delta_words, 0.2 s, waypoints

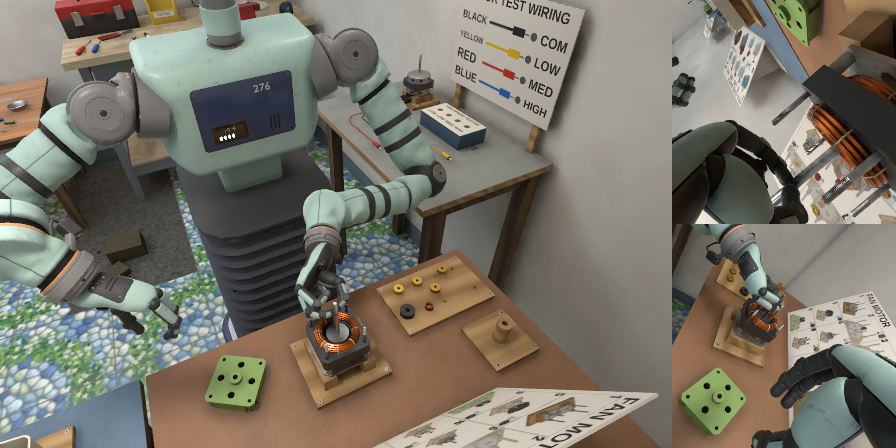R -271 462 324, 0 100 0, 100 0 -7, 30, tips 13 18 104, 20 61 105, 5 61 105. L -24 517 380, 57 14 -81, 82 0 58, 0, tips 15 -31 90, 17 -45 92, 5 -37 53. Base. Camera 664, -3 66 75, 100 5 0

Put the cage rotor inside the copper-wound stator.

R right 0 open 1t500500500i499500499m500501500 L left 1 down 2 tipaway 0t502487492i501512492m500500500 B500500500
